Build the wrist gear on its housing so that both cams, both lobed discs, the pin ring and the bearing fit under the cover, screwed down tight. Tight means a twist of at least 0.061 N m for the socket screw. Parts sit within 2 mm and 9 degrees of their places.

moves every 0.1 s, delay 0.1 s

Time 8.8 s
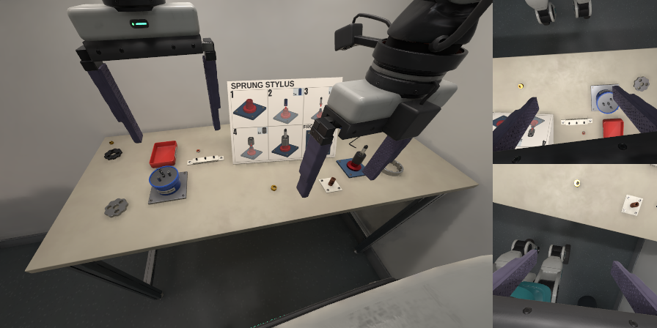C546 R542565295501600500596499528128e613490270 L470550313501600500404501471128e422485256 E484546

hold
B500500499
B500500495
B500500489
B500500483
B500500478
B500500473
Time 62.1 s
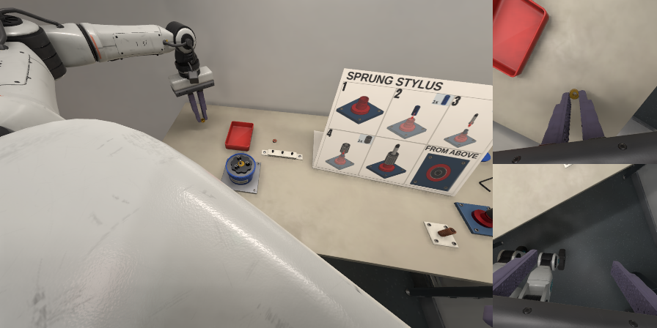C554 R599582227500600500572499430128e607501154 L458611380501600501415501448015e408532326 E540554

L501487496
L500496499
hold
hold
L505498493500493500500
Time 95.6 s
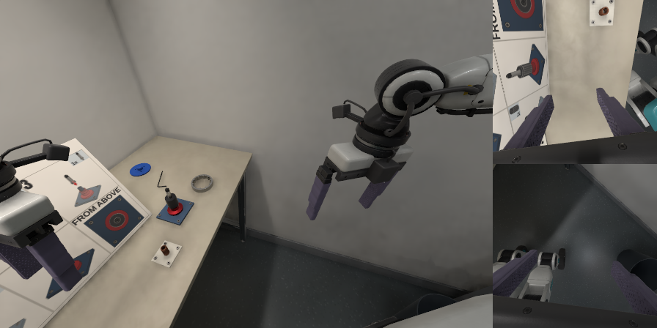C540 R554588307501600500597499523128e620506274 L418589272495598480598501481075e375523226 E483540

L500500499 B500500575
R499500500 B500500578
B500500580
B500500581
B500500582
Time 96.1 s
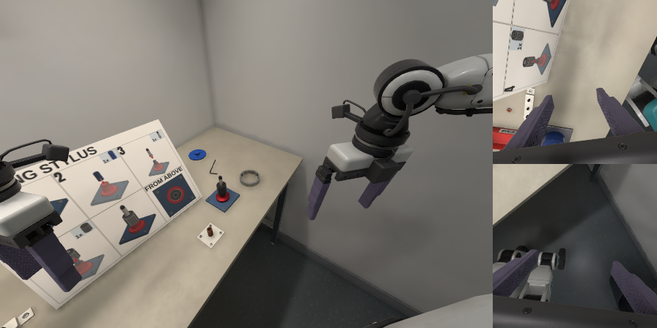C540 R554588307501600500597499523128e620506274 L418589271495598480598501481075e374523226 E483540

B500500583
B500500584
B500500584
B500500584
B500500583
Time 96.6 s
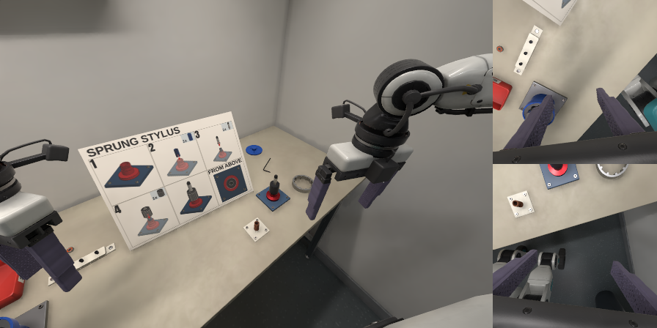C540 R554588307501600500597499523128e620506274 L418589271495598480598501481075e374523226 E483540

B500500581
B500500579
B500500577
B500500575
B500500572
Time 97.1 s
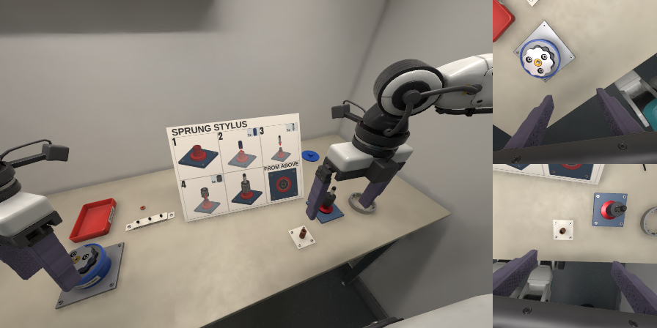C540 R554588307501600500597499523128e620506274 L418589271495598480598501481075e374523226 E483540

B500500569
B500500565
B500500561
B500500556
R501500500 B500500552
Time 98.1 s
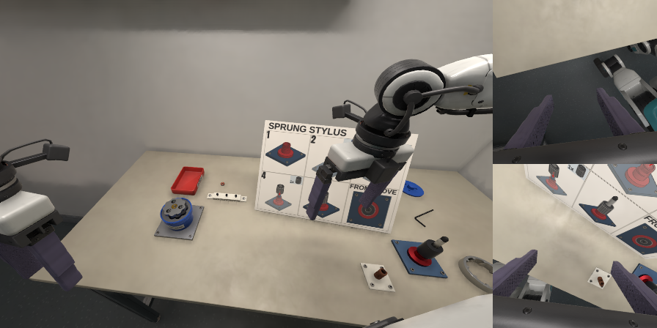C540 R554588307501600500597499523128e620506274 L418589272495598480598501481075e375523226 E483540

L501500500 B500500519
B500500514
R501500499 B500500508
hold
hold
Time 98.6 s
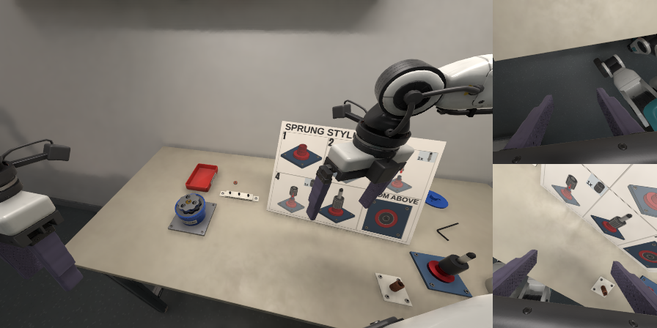C540 R554588307501600500597499523128e621506274 L418589272495598480598501481075e375523226 E483540

hold
hold
E499501
E487513
E466534
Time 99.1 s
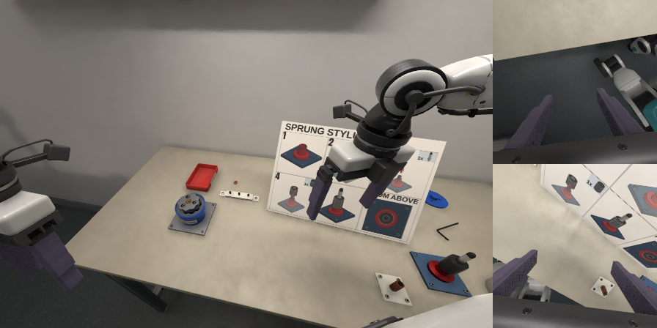C541 R554588307501600500597499523128e621506274 L418589271495598480598501481075e375522226 E483540

E449551
E450550
E467533
hold
hold
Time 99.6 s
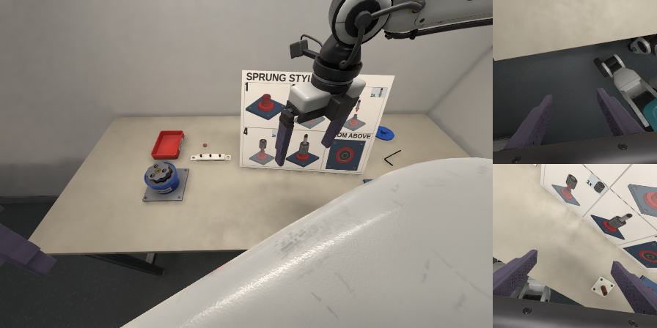C553 R536583318501600500590499543128e608501300 L410584255499598479600501502075e377517201 E470552

hold
hold
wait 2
Re499496499
Re496487495
Re492479491
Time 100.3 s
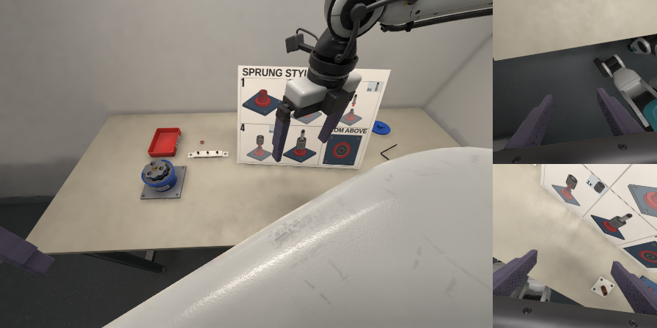C554 R535583319501600500590500544128e607501301 L410583254500598479600501503075e378517200 E470553

Re490477489
R501499500500500500476e490477488
R506494499500503500500e500487487 L500500502504500500500
R513487499500507500500e512499485 L499500504508500500500
R526482498500513500500e526509478 L499500505511500500500
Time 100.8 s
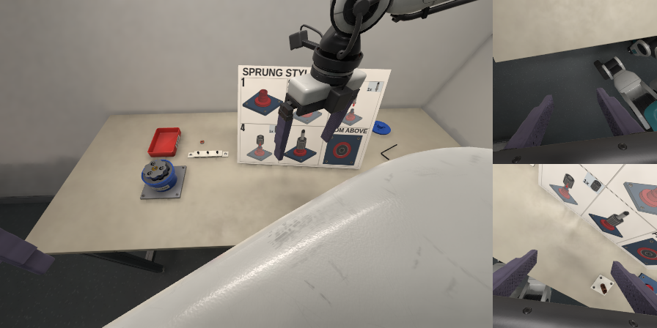C554 R537581318501600500591499541118e603490295 L410583254500599483600501503075e378517199 E470553

R538481498500518500500 L499500506512500500500
R545487497500521499500 L500500505509500500500
R547495496500522498500e523505457 L500500503505500500500
R550499495500523498500e514493447 L500500502503500500500
R558499492500526498500e510491439
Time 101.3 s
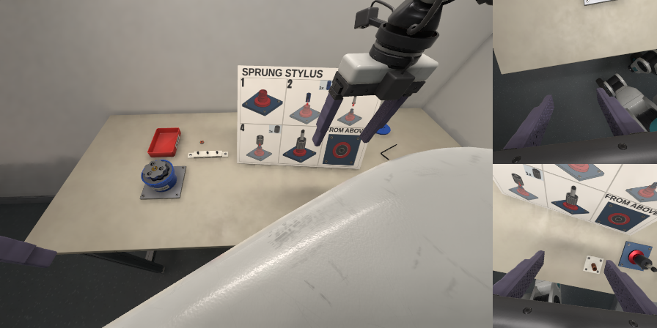C554 R558574317500600500600500506104e619497278 L409584257499600499600501504075e376520190 E470553

R564500491500529499500e508496439 L500499500
R566500491500530499500e511512447
R566500492500530498500e514528457
R567500493499530498500e511533465
R567499494499530498500e506525471
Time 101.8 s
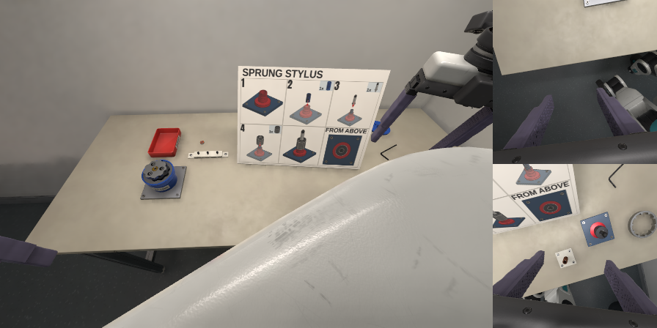C553 R592574313499600500588501453104e627502248 L409584257500600500600500504075e377520189 E470553

R566499496499531498500e503517478
R565502497499530498500e500507485
R563510496499529498500
R559521494500527498500
R547539494500522498500
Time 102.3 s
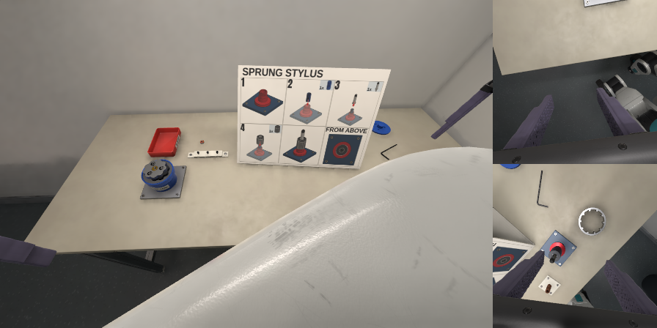C553 R627577311499600499550500413104e628511237 L409583257500600500600500504075e377520189 E470553

R534552496500516498500
R522556498500510498500
R513552499500506498500
R508540499
R505527499501502499500
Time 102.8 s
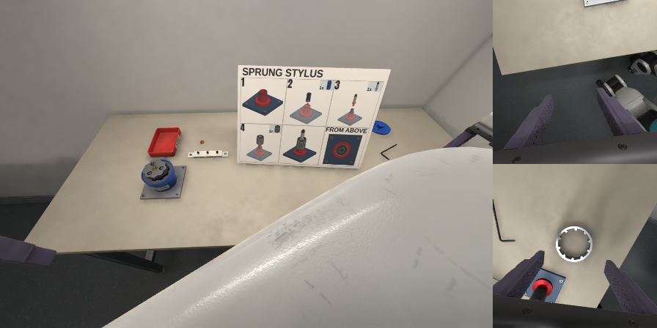C553 R640604309500600498530499405104e630516238 L409583257500600500600500504075e377520189 E470553

R504516500501502499500
R502509500
R501504501
R501501500
hold
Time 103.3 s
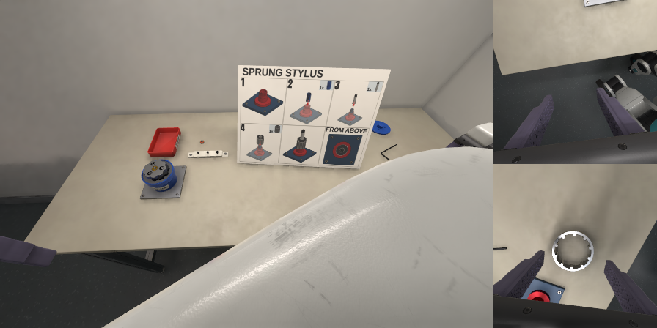C553 R641611310500600499528499404104e631518239 L409583257500600500600500504075e377520189 E470553

hold
R502509503
R503518506
R502522505
R501521502
R501516500
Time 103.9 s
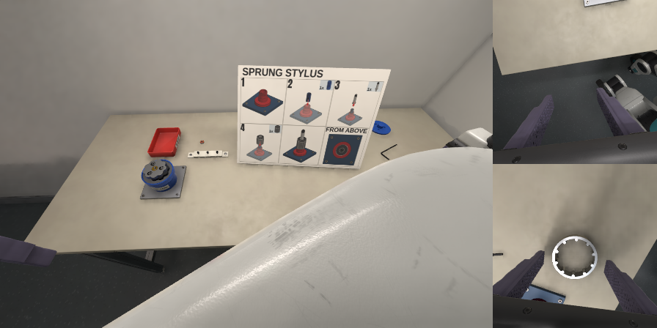C554 R642617311500600499528499404104e632520243 L409583257500600500600500504075e377520189 E470553

R501510500
R501505500
hold
hold
R500499500500500500460
R500499500500500500460
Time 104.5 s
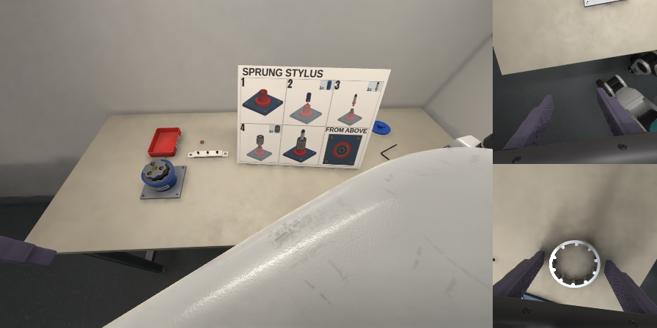C553 R643623311500600499528499404104e632521245 L409583257500600500600500504075e377520190 E470553

R500500500500500500460
hold
R500500500500500500460
R500500500500500500490
R500499500500500500490
R499492500500500500490
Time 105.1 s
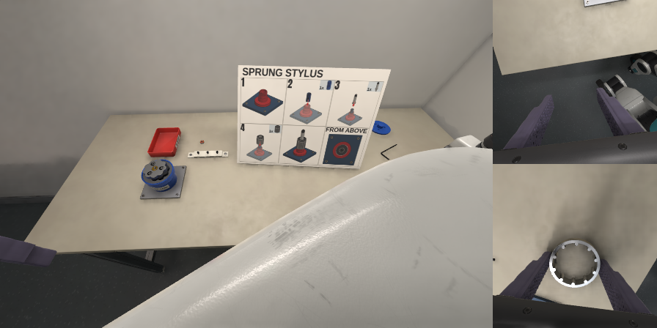C553 R643622311500600499528499404083e632521245 L409583257500600500600500504075e377520190 E470553

R499483501
R496472501
R493466502e497492492
R493469501e497494492
R493477499
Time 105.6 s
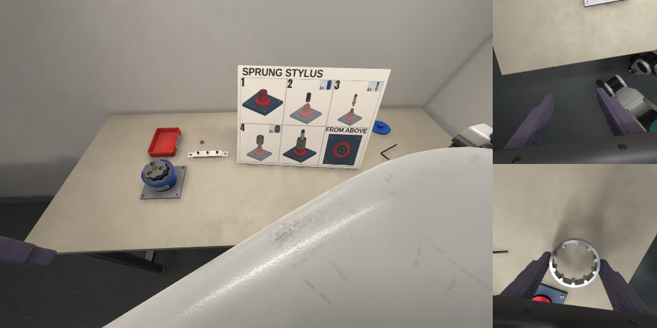C553 R641612312501600499528499404083e631518242 L409583257499600500600501504075e377520190 E470553

R495487499
hold
hold
hold
hold
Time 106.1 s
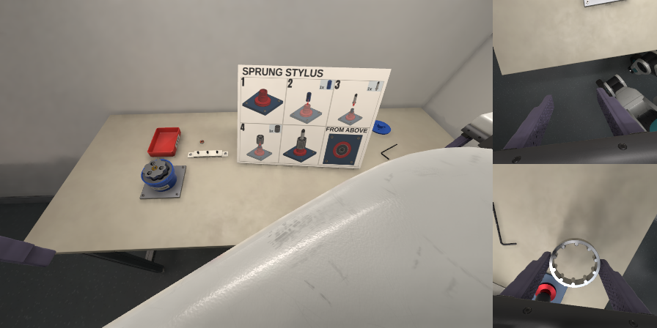C554 R639605312500600499528499404083e630516240 L409583257500600500600501504075e377520189 E470553

hold
Re503512497
Re504523494
Re504527495
Re503528496
Re502528497
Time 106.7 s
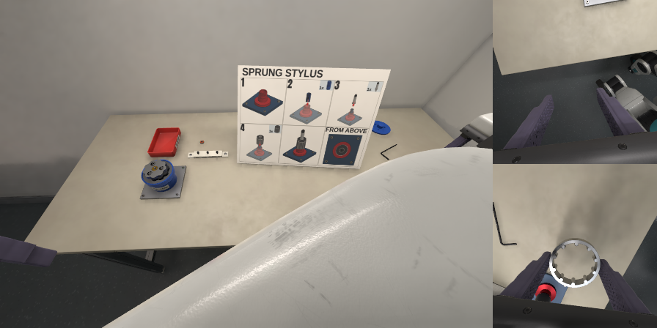C554 R639606312500600499528499404083e632525238 L409584257500600500600500504075e377520189 E470553

Re501529498
Re501527500
Re499528499
R499496499e499527501
R498487497e499507498
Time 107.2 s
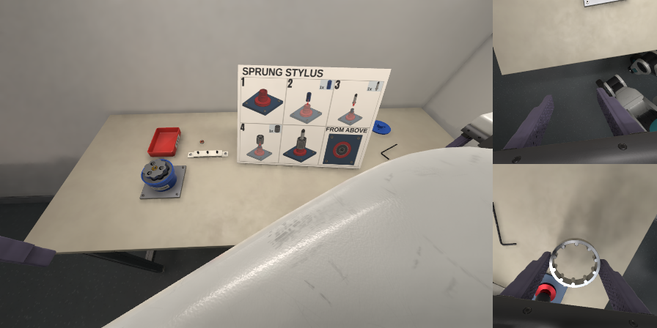C554 R639605312500600499528499404083e632540236 L409583257500600500600500504075e377520189 E470553

R496473493e499493496
R491457489e499481491
R484448486500499500500e499473490 Le501502500
R471448487499498500500e498474494
R459454491499498501500e498472497
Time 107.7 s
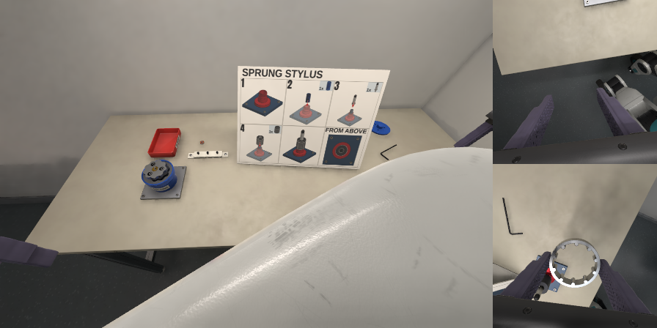C553 R636592308501600500528500404083e631536233 L409584257500600500600501504075e377520189 E470553

R447468495499497501500e499477503
R439481499500497501500
R434491503500497501500
R432496506500497501500
R430500505499497501500e504481539
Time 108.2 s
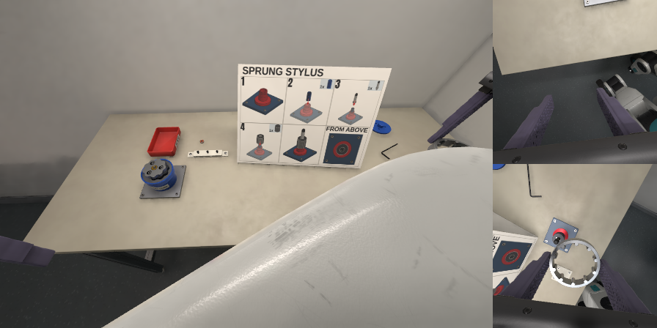C553 R606572305501600500533499406083e632524237 L409583257499600500600501504075e377519190 E470553

R429501503499497502500e502482549
R428502503500497502500
R432502504500497502500
R444501504500497502500
R455500503
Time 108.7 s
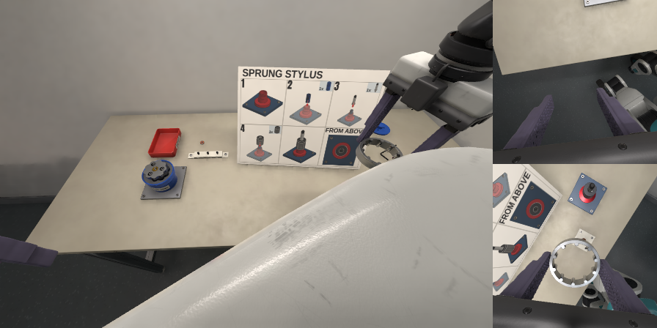C553 R569574307502600500538499408083e631521269 L409584257499600500600501504075e377520190 E470553

R460499502500499501500
R461499502499498501500e463544570
R461500503499498501500e456537562
R461499503500498500500e456518550
R458499501500498500500e457504541
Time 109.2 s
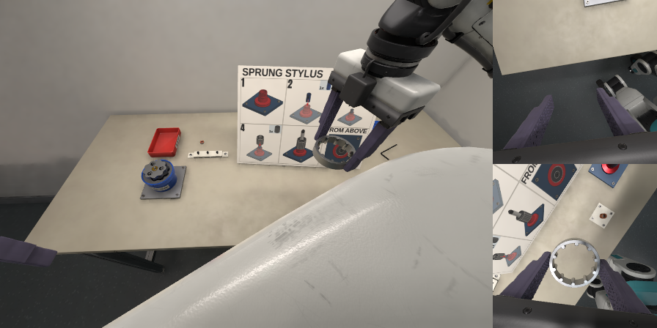C554 R546573308500600499541499409083e614538305 L409584257499600500600501504075e377519189 E470553

R447499502500498501500e447495540
R435499503500497501500e438487539
R431499506500497500500e432489533
R430499506500497501500e433491523 Le500498500
R432501503500497502500e439486514
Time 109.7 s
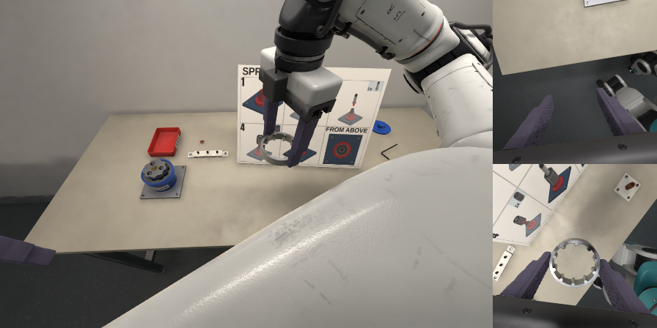C554 R516573310502600499546498411083e582535327 L410583257499600500600501504075e377519189 E470553

R432500501501496502500e445475507
R432500501501496502500e448465500
R432501503500497502500e449464494
R433503506500497502500e447479491
R434506508500497502500e445495488
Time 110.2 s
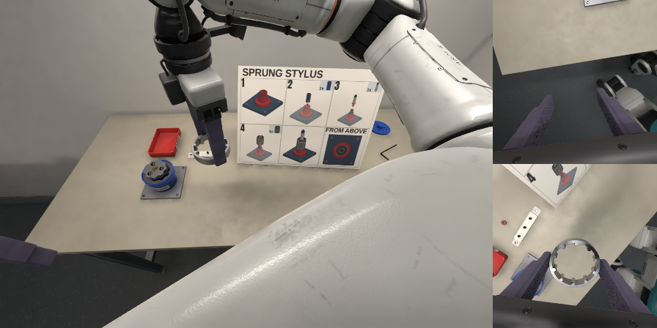C553 R479574311502600499551498414083e549521330 L409584257499600500600501504075e377519190 E470553

R437516510500497502500
R441526512
R451535516500498502500
R462540518500498502500
R475534515
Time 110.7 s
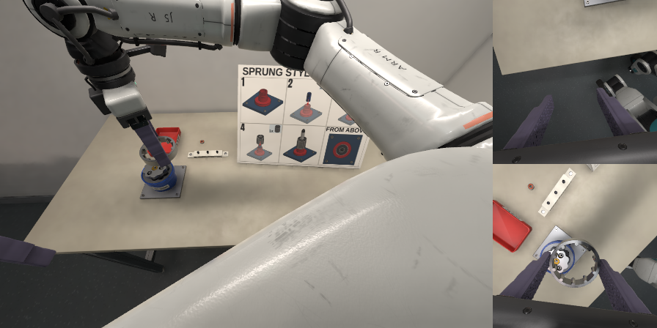C553 R446584317502600499554498416083e520524321 L410583257499600500600501504075e377519190 E470553

R484524510
R489516505
R492510503500499501500
R496504501
hold
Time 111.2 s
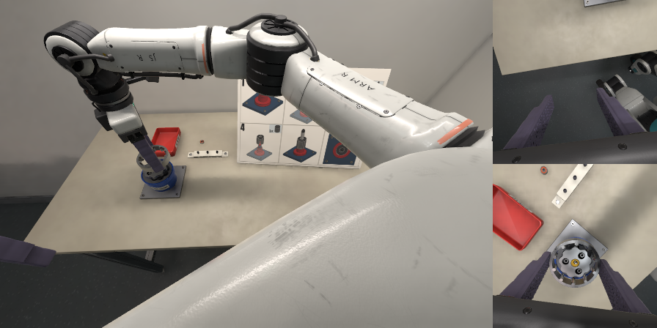C554 R437597322501600499556499417083e512531317 L410583257500600500600501504075e377519189 E470553

R500499500
hold
R499501499
R497505495
R496510493500499500500
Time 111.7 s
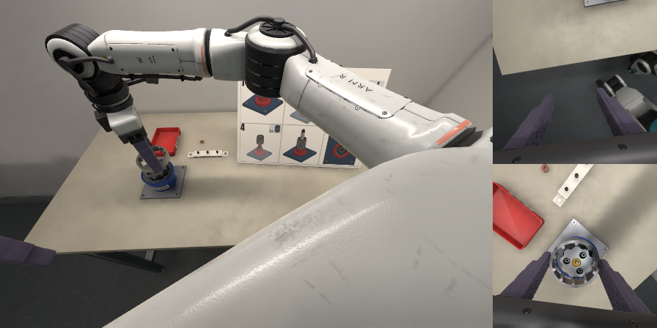C554 R436598322500600499556499417083e512531317 L409583257500600500600500504075e377519189 E470553

R497512495
R499511498
R500509499
R500506499
hold
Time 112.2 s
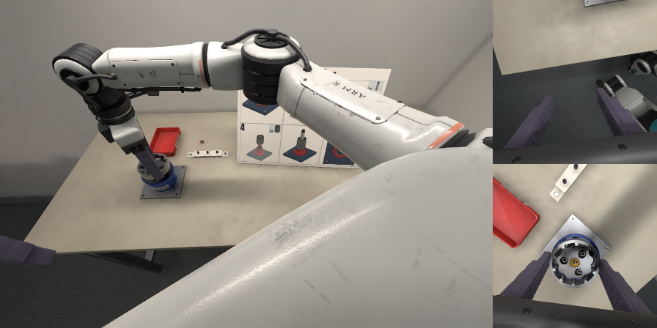C553 R435603320500600499556499417083e511534316 L409583257500600500600500504075e377519189 E470553

hold
hold
R500499500
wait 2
R500501500
R501503500
R501505500
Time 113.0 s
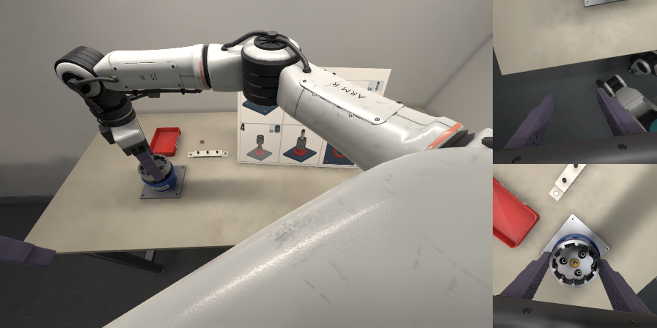C553 R435604320500600499556499417083e511535316 L409583257500600500600500504075e377519189 E470553

R500505501
R500503501
hold
hold
R500502500
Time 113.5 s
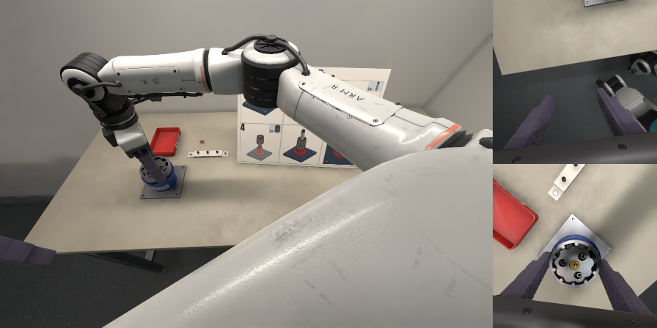C553 R435606320500600499557499417083e511536316 L409583257500600500600500504075e377519189 E470553

R501505499
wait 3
R500502500500500500514
R500502500500500500511
hold
hold
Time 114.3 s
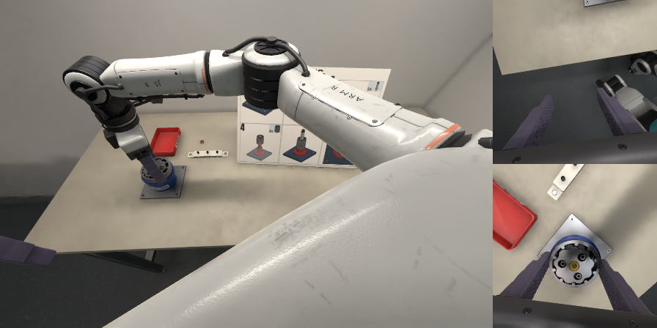C553 R435607320500600500556499417083e511536316 L409583257500600500600500504075e377519190 E470553

hold
R499500500
hold
hold
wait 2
R500495500
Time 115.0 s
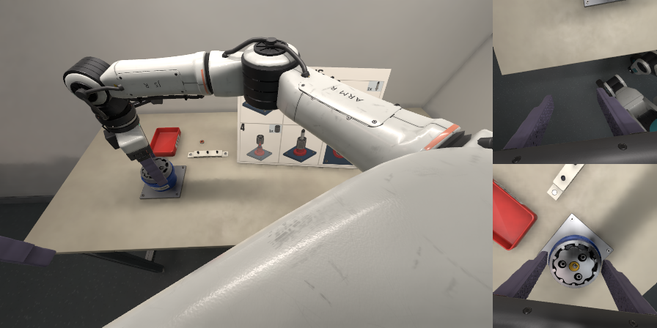C553 R435608319500600499556499417094e511536316 L409583257500600500600500504075e377519189 E470553

R501485500
R504474507500496500500
R510467518501488500500
R517473532503479499500
R524488544504470499500
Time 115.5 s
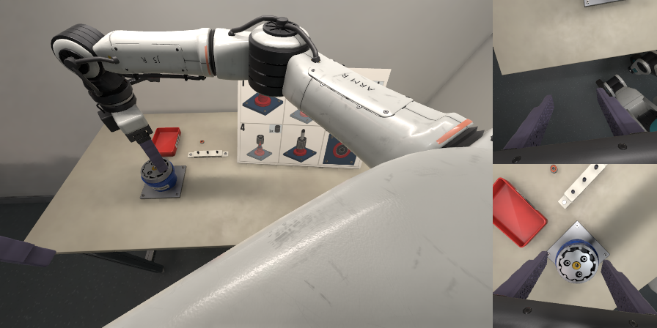C553 R438596325500600501566501425094e513531318 L409583257500600500600500504075e377519189 E470553

R528504551504466499500
R527515552504465498500
R525523551504466498500
R525528551505469497500
R522527544504474497500
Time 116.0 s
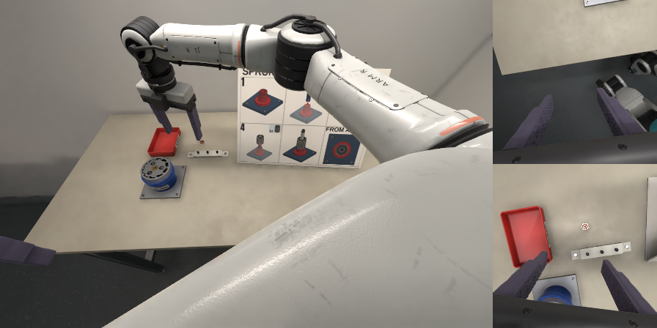C553 R453602352500600508598502479094e524532324 L409583257500600500600500504075e377519189 E470553

R516521530503481498500
R510514519503488499500
R506509511502492499500
R503505506
R501502503500499500500
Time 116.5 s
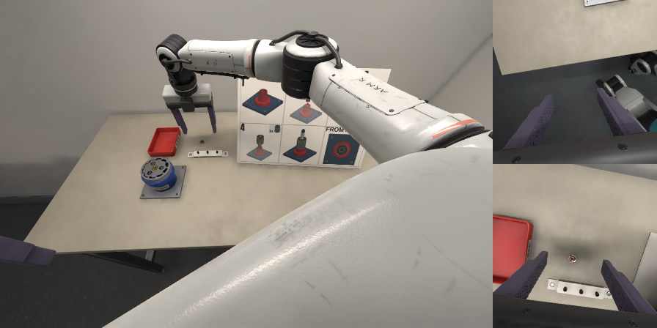C553 R459611365500599513600499507094e528537326 L409583257500600500600500504075e377519189 E470553

hold
hold
R497509497500500500460
R495519496500500500460
R496524496500500500460
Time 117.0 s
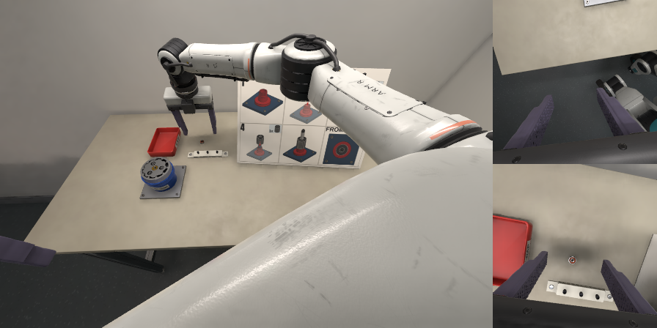C553 R459614365500599512600500508094e528538326 L409583257500600500600500504075e377519189 E470553

R498522498
R499517500501500500460
R500510501501500500475
R500505500
hold
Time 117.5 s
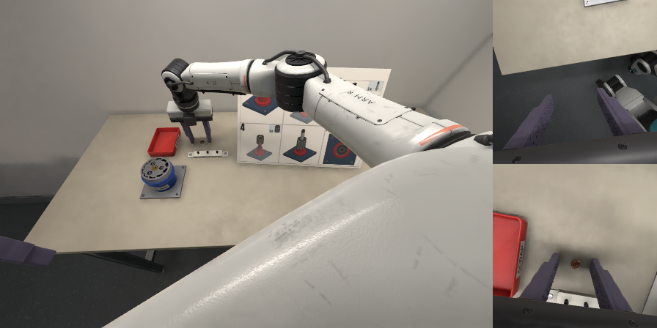C553 R458623365500599513600499507054e526543324 L409583257500600500600500504075e377519189 E470553

hold
hold
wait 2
R500500500500500500466
hold
hold
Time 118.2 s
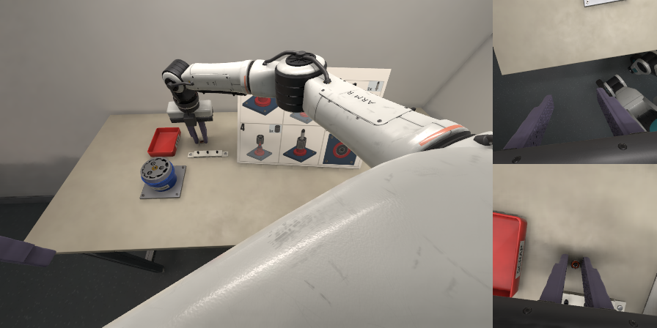C553 R458623365500599513600499507015e526544324 L409583257500600500600500504075e377519189 E470553

hold
R500496500
R499488501
R498478500
R498471497
R499469495
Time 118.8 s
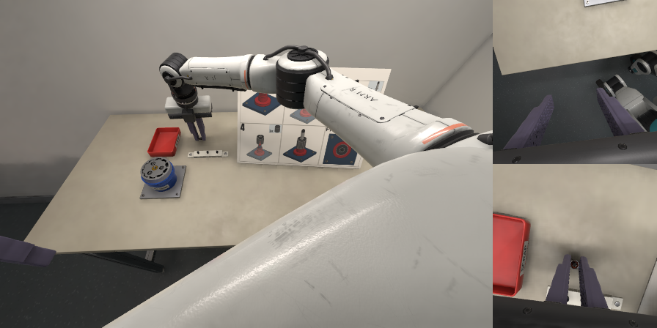C553 R457618365500599513600499507015e526541325 L409583257500600500600500504075e377519189 E470553

R499474494
R499484496
R499493498
hold
hold
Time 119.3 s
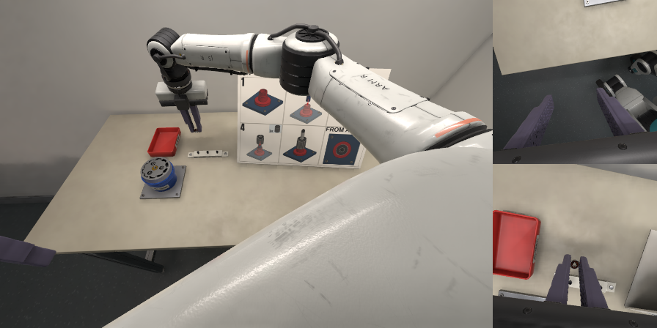C553 R457607362500599513600499507015e527535325 L409583257500600500600500504075e377519189 E470553

hold
R495495492 L493500496
R490488482 L486500492
R482482468 L483500490
R476481457 L484500491
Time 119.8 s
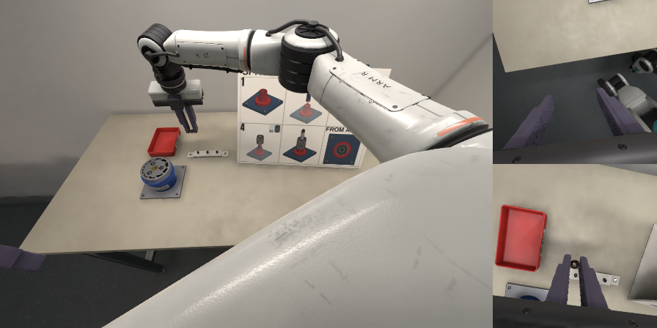C554 R454603357500599514600499507015e527534325 L406583255500600500600500504075e377520186 E470553

R475483450 L488501493
R476487448499500500500 L492501495
R475495449 L496500498500500501500
R474502453
R480506463
